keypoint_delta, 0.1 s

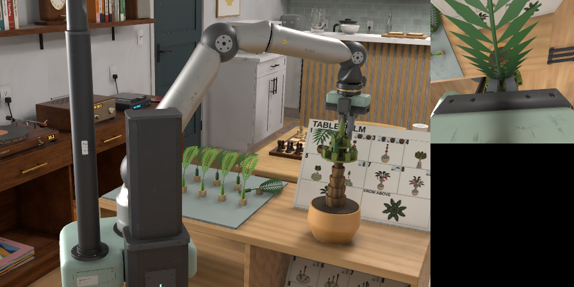R 370 396 1445, 1 100 1, 86 0 -51, 11. Base. Camera 686, 0 28 96, 100 -2 0

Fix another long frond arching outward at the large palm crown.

R500504500509501495491501505 B500500500
